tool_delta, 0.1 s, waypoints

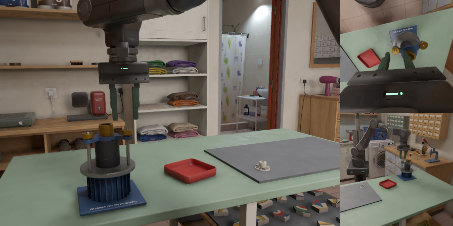R -106 106 660, 0 100 0, -97 0 -24, 36. Camera 318, 0 16 99, 100 1 0

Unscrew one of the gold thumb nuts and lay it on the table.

R499497520500500501500
